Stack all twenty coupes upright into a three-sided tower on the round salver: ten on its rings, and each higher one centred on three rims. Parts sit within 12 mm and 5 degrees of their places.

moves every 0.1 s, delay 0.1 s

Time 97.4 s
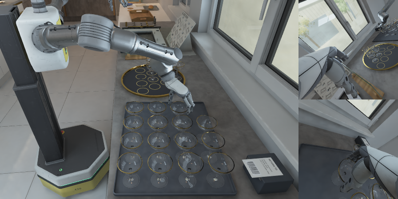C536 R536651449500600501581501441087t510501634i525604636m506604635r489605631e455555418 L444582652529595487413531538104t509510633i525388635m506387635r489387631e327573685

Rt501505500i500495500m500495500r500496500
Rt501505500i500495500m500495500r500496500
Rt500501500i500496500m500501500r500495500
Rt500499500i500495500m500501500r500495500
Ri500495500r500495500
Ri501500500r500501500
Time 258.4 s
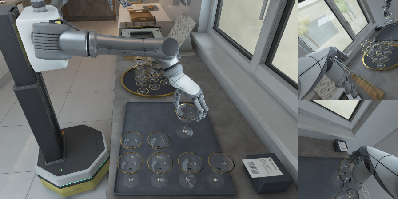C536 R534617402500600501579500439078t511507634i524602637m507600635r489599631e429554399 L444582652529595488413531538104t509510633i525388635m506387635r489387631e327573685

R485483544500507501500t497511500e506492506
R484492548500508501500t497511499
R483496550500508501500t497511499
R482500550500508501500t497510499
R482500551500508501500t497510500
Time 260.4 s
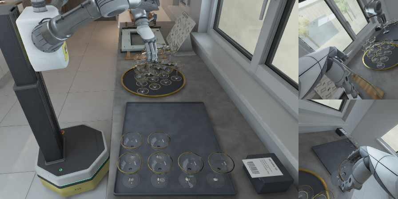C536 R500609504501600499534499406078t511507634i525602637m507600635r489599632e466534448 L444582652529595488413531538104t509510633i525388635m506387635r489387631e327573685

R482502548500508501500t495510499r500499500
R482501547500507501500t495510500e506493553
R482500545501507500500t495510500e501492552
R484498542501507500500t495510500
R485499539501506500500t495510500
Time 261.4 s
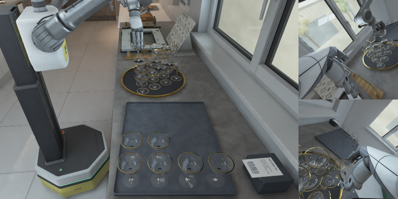C536 R485610547500600500510500401078t512507634i525602637m507600635r489599631e468527495 L444582652529595487413531538104t509510633i525388635m506387635r489387631e327573685

R504508521500503500500t495510500
R509511514501503500500t495510500
R510511508t495510499
R510509503501502500500t494510499
R508507501t494510499
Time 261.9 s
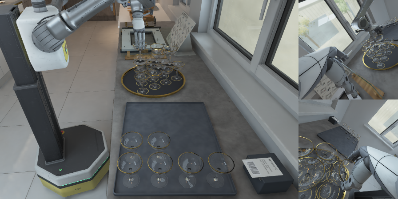C536 R489615556500600500506500400078t511507634i525602637m507600635r489599631e468532506 L444582652529595487413531538104t509510633i525388635m506387635r489387631e327573685

R507506500500501499500t494510499
R506505499t494510499
R504503499t494510499
R502501499t494510500
Rt494510500
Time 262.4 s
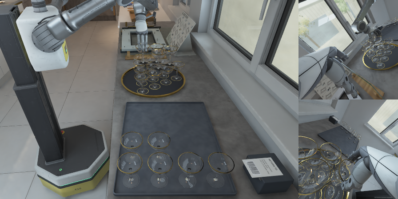C536 R492618557500600499504499400078t512507633i525602637m507600635r489599631e469535508 L444582652529595487413531538104t509510633i525388635m506387635r489387631e327573685

Rt494510500
R499499498t494510499
Rt494510499
Rt494510499m501491499
Rt494510499
R499500497t494510499
Rt494511500m500492500
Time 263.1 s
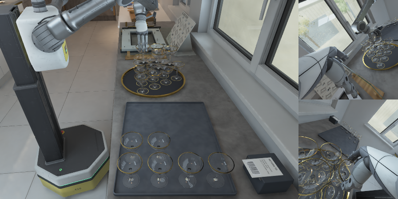C536 R493619556500600499504499400078t511507633i525602637m508600635r489599631e469535508 L444582652529595487413531538104t509510633i525388635m506387635r489387631e327573685

Rt494511500
Rt494511500
Rt494510499
Rt494510499
R500500499501501500500t494510499
R502501499t494510499
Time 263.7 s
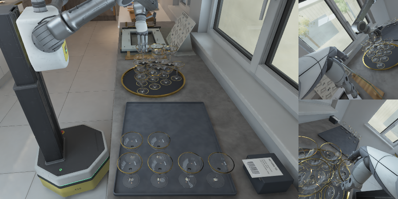C536 R493619556500600499504499400078t511507633i525602637m508600636r489599631e469535507 L444582652529595487413531538104t509510633i525388635m506387635r489387631e327573685

R503503499501501501500t494510500
R502503499t494510500
R502504500500500500500t494510500
R502504499t494510499
R501504499t494510499m499491499
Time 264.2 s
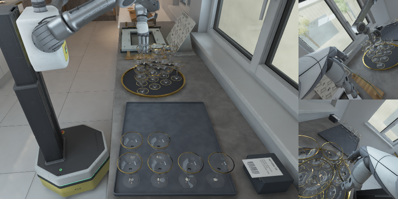C536 R494621556500600500503500400078t511507634i525602637m508600636r489599631e470537507 L444582652529595487413531538104t509510633i525388635m506387635r489387631e327573685

R500504498t494510499
R500503498t494510499
Rt494511500
R499500499t494511500
R499500499t494511500r501499500
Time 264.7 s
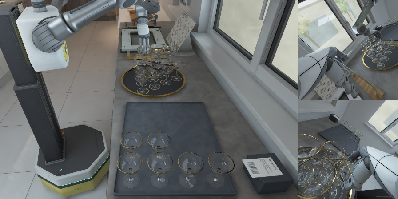C536 R495623556500600500503500400078t511507633i525602637m507600635r489599631e471539508 L444582652529595487413531538104t509510633i525388635m506387635r489387631e327573685

R499500499t494511499
R499500498t494511499
R499501498t494510499
R499501499t494510499r500499500
Rt494510500
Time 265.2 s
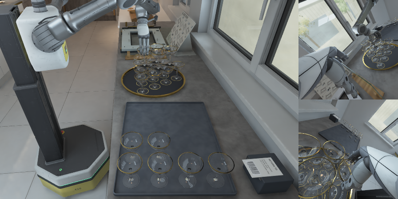C536 R495624556500600500503500400078t511507634i525602637m507600635r490599631e471539508 L444582652529595487413531538104t509510633i525388635m506387635r489387631e327573685

R499500499t494511500
R499501499t494511500
R499499499t494511500m500492500
Rt494511499
Rt494510499
Rt494510499
Rt494510499
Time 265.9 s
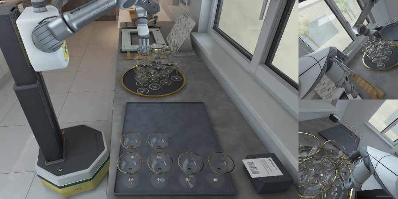C536 R495624557500600500503500400078t512507634i525602637m507600635r490599631e471539508 L444582652529595487413531538104t509510633i525388635m506387635r489387631e327573685

Rt494510499
Rt496507500m500494500
Rt499502500m500498500r500499500
Rt500499500m500501500r500501500
Ri500501500
Ri500502500m500501500r500502500
Rt500499500i500502500m500501500
Rt499497500i500503500m500503500r500504500
Rt498490500i500504499m500506500r500507500
Rt498487500i500505499m500509500r499509500
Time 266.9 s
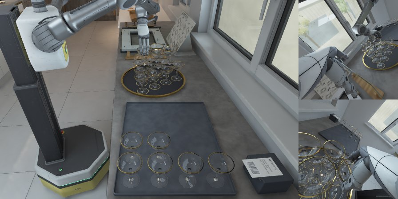C536 R495624557500600500503500400085t511503634i525606637m507604635r490604631e471539508 L444582652529595487413531538104t509510633i525388635m506387635r489387631e327573685

Rt498489500i500505499m499508500r499508500
Rt499494499m499504500
hold
Rt500499500i500502499
R500498498
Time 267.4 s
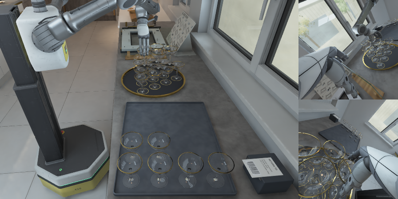C536 R495624557500600500503500400104t509490633i525610636m506612635r489613632e471539508 L444582652529595487413531538104t509510633i525388635m506387635r489387631e327573685

R500497499
R499494499
R499492499
R498490499
R498488498
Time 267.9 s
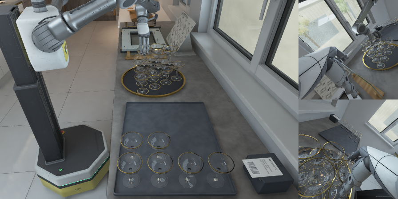C536 R495622557500600500503500400104t509490633i524608636m506612635r489613632e471538508 L444582652529595487413531538104t509510633i525388635m506387635r489387631e327573685

R499486498
R500484498
R499485498
R499488498
R499492499
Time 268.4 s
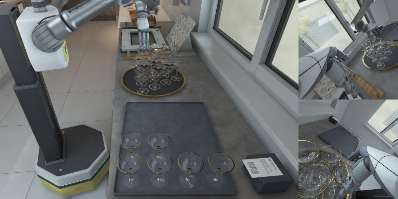C536 R494614556500600500503500400104t509490633i524608636m506612635r489613632e469535507 L444582652529595487413531538104t509510633i525388635m506387635r489387631e327573685

R500495499
hold
hold
R499499498
R499498495
R500498491500499500500
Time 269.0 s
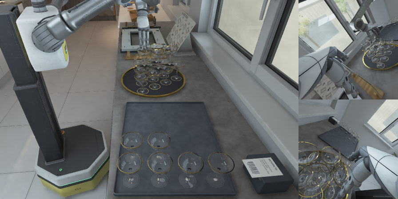C536 R495613557500600500503500400104t509490633i524608636m506612635r489613632e469534506 L444582652529595487413531538104t509510633i525388635m506387635r489387631e327573685

R500496485500498500500
R501495478500497500500
R501493471500495500500
R502494464500494500500
R502494457500493500500e498488463
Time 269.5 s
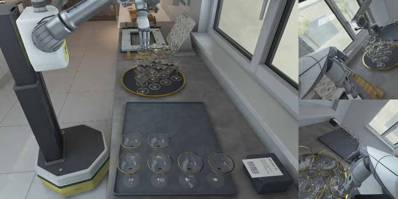C536 R495611548500600500508500400104t509490633i524608636m506612635r489613632e469531498 L444582652529595487413531538104t509510633i525388635m506387635r489387631e327573685

R503496451500493500500
R505496449500492500500
R506498449499492500500
R506500448499492500500e493496456
R505503446499492500500
